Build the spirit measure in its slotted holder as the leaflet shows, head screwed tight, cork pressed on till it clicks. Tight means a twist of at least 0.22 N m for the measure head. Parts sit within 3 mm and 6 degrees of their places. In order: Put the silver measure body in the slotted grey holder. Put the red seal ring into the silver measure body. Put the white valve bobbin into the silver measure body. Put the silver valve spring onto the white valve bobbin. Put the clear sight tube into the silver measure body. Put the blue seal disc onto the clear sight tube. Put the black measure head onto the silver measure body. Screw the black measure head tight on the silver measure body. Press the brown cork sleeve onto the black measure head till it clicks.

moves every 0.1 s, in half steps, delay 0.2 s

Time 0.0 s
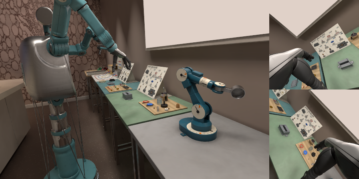C513 R476525511500600500578500562096t515488623i521606624m504606625e418423469 L435497613500600500422500438096t515512623i521394624m504394625e370485642

hold
B501498498
B503492493
B505484486
B508475479
B510467473
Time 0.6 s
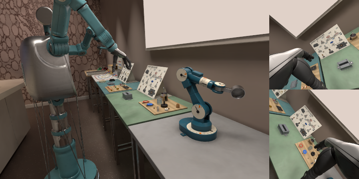C513 R477525508500600500579500561096t515488623i521606624m504606625e419423468 L438497611500600500421500439096t515512623i521394624m504394625e373485641

B512460467
B514454461
B515448457
B516443453
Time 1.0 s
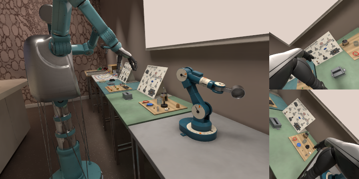C513 R487525487500600500584500554096t515488623i521606624m504606625e424423454 L457497593500600500416500446096t515512623i521394624m504394625e392485630

B517439449
B518436446
B519434445
B519433444
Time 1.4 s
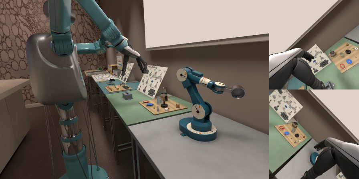C513 R498525450500600500591500541096t515488623i521606624m504606625e431423427 L484497559500600500409500459096t515512623i521394624m504394625e424485607

B518433444
B518434444
B518436446
B517439449
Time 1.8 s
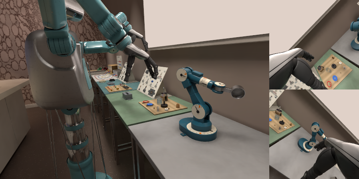C513 R504525411500600500596500527096t515488623i521606624m504606625e434423395 L507497521500600500404500473096t515512623i521394624m504394625e458485573

B516443453
B515448457
B514454461
B512461467
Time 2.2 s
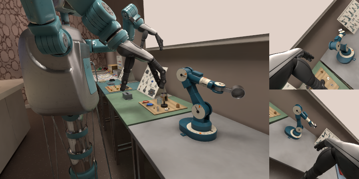C513 R503525365500600500600500510096t515488623i521606624m504606625e432423365 L525497473500600500400500490096t515512623i521394624m504394625e483485537

B510468473
B507476479
B505484486
B503492493
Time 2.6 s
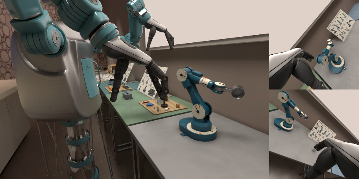C513 R499525341500600500600500500096t515488623i521606624m504606625e428423346 L531497446500600500400500500096t515512623i521394624m504394625e497485511

hold
hold
hold
hold
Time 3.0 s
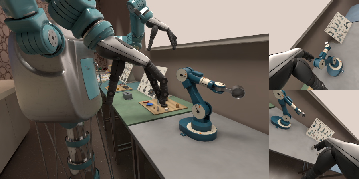C513 R498525336500600500600500498096t515488623i521606624m504606625e427423341 L532497441500600500400500502096t515512623i521394624m504394625e500485505

hold
hold
hold
L502508518t500497501i500503501m500503500e500500525
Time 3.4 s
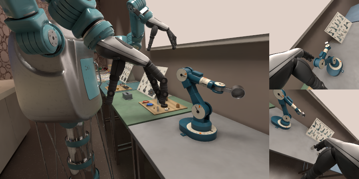C513 R498525336500600500600500498096t515488623i521606624m504606625e427423341 L532497441500600500400500502096t515512623i521394624m504394625e500485505

L507518539500498500500t500492501i500508501m500509500e499494548
L511528565500494500500t500488501i500511501m500512500e494488579
L514536585500494500500t500495501i500504501m500502500e487482600
L517542597500492500500t500487502i500509501m500504500e477482612
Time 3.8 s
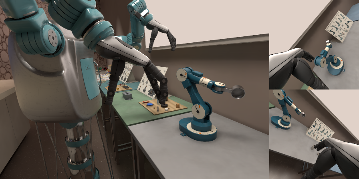C513 R498525336500600500600500498096t515488623i521606624m504606625e427423341 L533499446500600500400500501091t515506624i521401626m504400625e500485510

L518544601500492500500t500498500i500503500m500503500e469480606
L517546599499490502500t500491500i500505500m500505500e464496599
L517546599499490502500t500482499i500509500m500507500
L517550599500490500500t500504499i500497499m500501500
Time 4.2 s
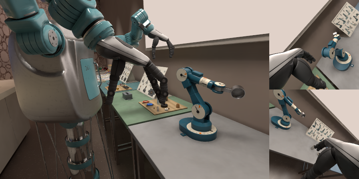C513 R498525336500600500600500498096t515488623i521606624m504606625e427423341 L536508466501600500400501495075t515497626i521409626m504406625e496481531

L517550599502488500500t500509499i500495499m500499500
L518550601500488500500m500497500
L518548601500488500500
L516548601500488500500
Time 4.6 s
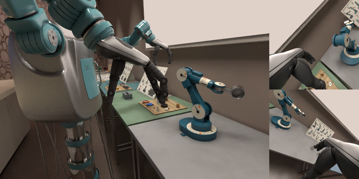C513 R498525336500600500600500498096t515488623i521606624m504606625e427423340 L539517484500600500401500488071t515495625i521408626m504408625e488486548

L515548599500488500500
L516548601500490500500
L516548601500490500500
L518548601502490500500
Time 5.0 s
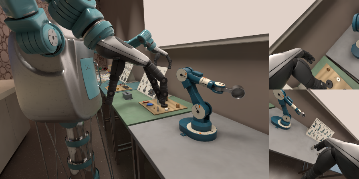C513 R498525336500600500600500498096t515488623i521606624m504606625e427423340 L543528508500600500402500479078t515499624i521406625m504407625e477491560

L517548599502490500500
L517548597500490500500
L517548599500490500500
L518548601
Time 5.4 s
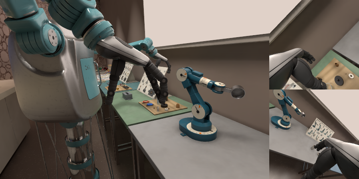C513 R498525336500600500600500498096t515488623i521606624m504606625e427423340 L547538529500600500404500472078t515500624i521406625m504407625e467494568

L516548601500496500500
L515552597e480502511
L516560593
L515570583
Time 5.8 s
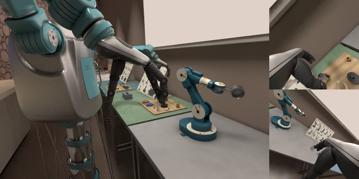C513 R498525336500600500600500498096t515488623i521606624m504606625e427423340 L551549549499600500405499468078t515500624i521406625m504407625e461496571

L512580567
L508582541
L504576518
L502560501
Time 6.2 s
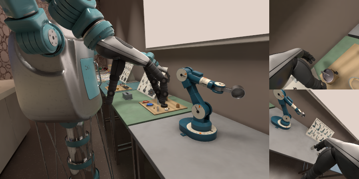C513 R498525336500600500600500498096t515488623i521606624m504606625e427423341 L553564565499600500405499468078t515500624i521406625m504407625e460499571

L501542498
L500522498
L500508500
hold
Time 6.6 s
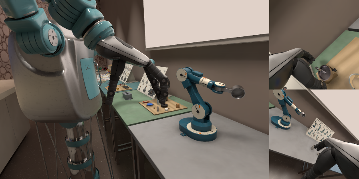C513 R498525336500600500600500498096t515488623i521606624m504606625e427423341 L554575566499600500405499468078t515500624i521406625m504407625e462504569

hold
L501514496t500498500i500502500m500502500
L502530491t500496500m500501500
L502544491t500499500m500502500
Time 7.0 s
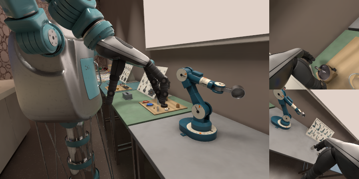C513 R498525336500600500600500498096t515488623i521606624m504606625e427423341 L554575566500600500405500468078t515499624i521406625m504407625e462504569

L501548496500498498500t500497500i500502500
L500542498t500492500i500506500m500504500
L500530500t500495500i500504500m500505500e508508492
L500516500i500504500m500505500
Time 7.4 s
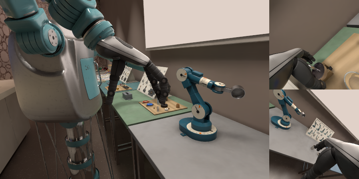C513 R498525336500600500600500498096t515488623i521606624m504606625e427423341 L554584565500600500405500467072t515496624i521409625m504409625e464508566

Lt500496500i500503500m500502500
Lt499500500i500502500m500501500
L500500500t500497500i500502500m500502500
Lt500499500i500502500
Lt500496500i500505500m500505500
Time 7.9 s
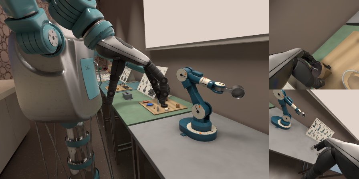C513 R498525336500600500600500498096t515488623i521606624m504606625e427423341 L554587565500600500405500467061t515490625i521415625m504414625e465509565

Lt500496500i500505500m500505500
Lt500496500i500505500m500505500
Lt500496500i500505500m500505500
L500498500t500501500i500499500m500505500
L500488500t500500499i500501500m500501500
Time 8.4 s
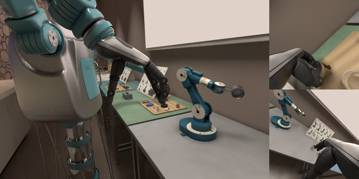C513 R498525336500600500600500498096t515488623i521606624m504606625e427423341 L554587565500600500405500467052t515487625i521420625m504419625e465509565

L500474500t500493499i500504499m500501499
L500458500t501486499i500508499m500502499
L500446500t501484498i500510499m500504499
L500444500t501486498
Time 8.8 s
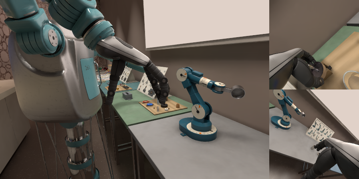C513 R498525336500600500600500498096t515488623i521606624m504606625e427423341 L554585565500600500406500467051t515487624i521421625m504422625e464508566

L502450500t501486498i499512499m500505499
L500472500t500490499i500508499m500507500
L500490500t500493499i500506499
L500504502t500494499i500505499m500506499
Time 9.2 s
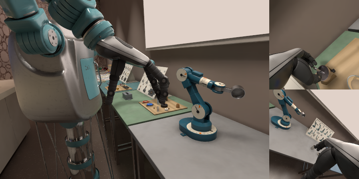C513 R498525336500600500600500498096t515488623i521606624m504606625e427423341 L554574565500600500406500467030t516473623i521430624m504426624e462504569

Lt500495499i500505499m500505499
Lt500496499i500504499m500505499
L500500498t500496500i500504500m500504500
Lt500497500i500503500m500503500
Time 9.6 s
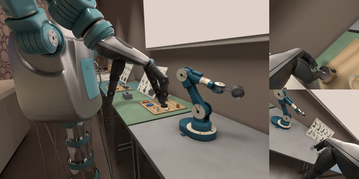C513 R498525336500600500600500498096t515488623i521606624m504606625e427423341 L554574565500600500406500467015t516465622i521438623m504433624e462503569

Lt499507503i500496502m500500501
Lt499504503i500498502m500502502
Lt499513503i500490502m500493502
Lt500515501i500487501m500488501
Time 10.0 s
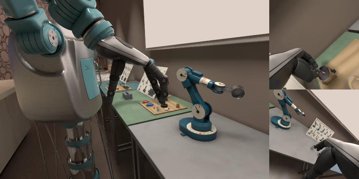C513 R498525336500600500600500498096t515488623i521606624m504606625e427423341 L554573565500600500405500467009t516463622i521440624m504437624e462503569

Lt500519500i500483500m500486500
Lt500519500i500482500m500484500
Lt500518500i500483500m500483500
Lm500487500
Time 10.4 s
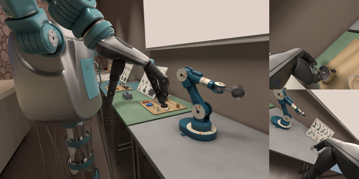C513 R498525336500600500600500498096t515488623i521606624m504606625e427423341 L554574565500600500405500467039t515480625i521426626m504426626e462503569

hold
hold
L500506500
L502522500
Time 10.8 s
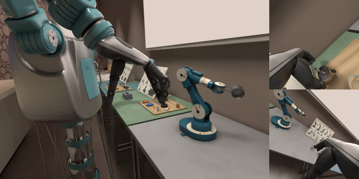C513 R498525336500600500600500498096t515488623i521606624m504606625e427423341 L554574565500600500406500467073t515497625i521409626m504410626e462503569

L502538500
L501552498
L500554500t500497500i500503500m500504500
L500544500m500505500
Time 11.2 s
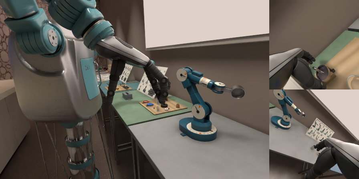C513 R498525336500600500600500498096t515488623i521606624m504606625e427423341 L555578565500600500405500467074t515498625i521409626m504409626e463505568

L498528500t500497500i500504500
Lt500497500i500503500
L500504500t500497500
Lm500502500
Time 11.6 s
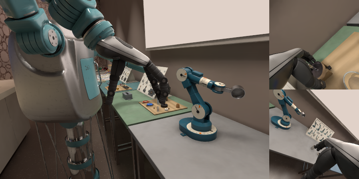C513 R498525336500600500600500498096t515488623i521606624m504606625e427423341 L555587565500600500405500467068t515496625i521412626m504413626e465510565

Lt500501500
Lt500496500i500504500m500505500
Lm500505500
Li500504500m500505500
Lt500496500i500504500m500506500
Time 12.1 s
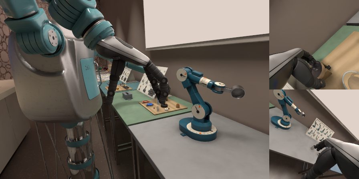C513 R498525336500600500600500498096t515488623i521606624m504606625e427423341 L555587565500600500405500467063t515493625i521415626m504416626e465510565

Lt500496500i500504500m500506500
Lt500496500i500505500m500506500
Lt500501500i500505500m500501500
L500496500i500506500m500500499
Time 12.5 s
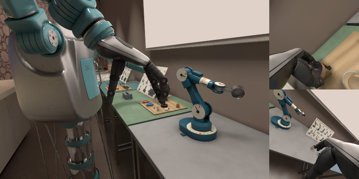C513 R498525336500600500600500498096t515488623i521606624m504606625e427423341 L555587565500600500405500467052t516488625i521420626m504422626e465510565

L498486500t500495500i500502500m500503499
L500470500t500487499i500504499m500505499
L500452500t501482498i500507499m500506499
L500442500t501484498i500508498
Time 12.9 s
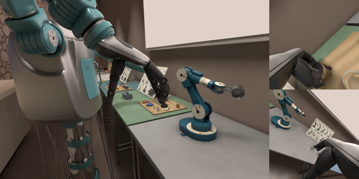C513 R498525336500600500600500498096t515488623i521606624m504606625e427423341 L554586565500600500406500467051t515490625i521424626m504424625e464509565

L500442500t501484498i500510498m500508498
L500456498t500484498
hold
L500494500
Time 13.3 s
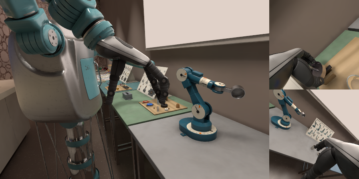C513 R498525336500600500600500498096t515488623i521606624m504606625e427423341 L554575565500600500406500467048t516487625i521423625m504424626e462505568

hold
hold
L479496507
L457494516
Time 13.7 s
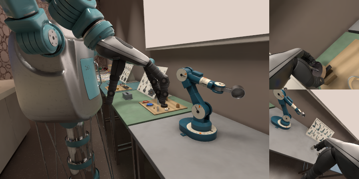C513 R498525336500600500600500498096t515488623i521606624m504606625e427423341 L554573565500600500405500467048t516487625i521423625m504425626e462504569

L430492527
L414492535
L403494541
L404494545
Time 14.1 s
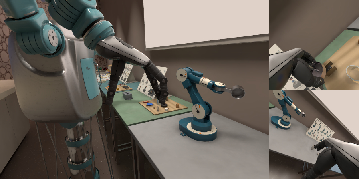C513 R498525336500600500600500498096t515488623i521606624m504606625e427423341 L544571569501600500406501467048t516487625i521423625m504425626e455501574

L405496549500502502500
L405496551
L406498553
L406500555
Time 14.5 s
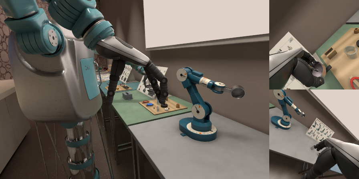C513 R498525336500600500600500498096t515488623i521606624m504606625e427423341 L524570579500600501405501468048t516487625i521423625m504425626e438492580

L409500557
L411500558e446460498
L411500558
L410500556
